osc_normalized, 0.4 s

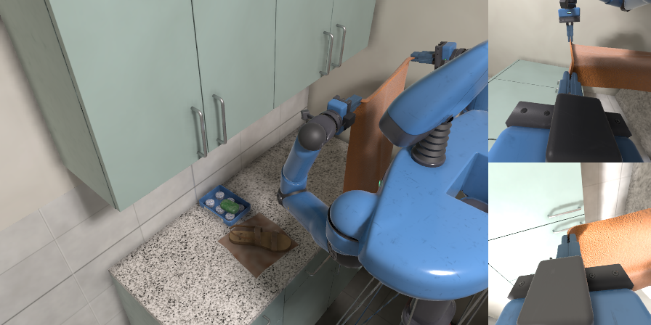R 290 -487 1607, 97 0 -24, -24 0 -97, 3. L 303 -122 1604, 1 -100 0, 0 0 -100, 3. Camera -166 848 2271, 52 -54 -66, -74 -68 -3

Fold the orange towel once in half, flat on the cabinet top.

[-0.006, -0.001, -0.014, 0.000, 0.000, 0.000, 0.98, -0.008, 0.004, -0.012, 0.000, 0.001, -0.010, 1.00]
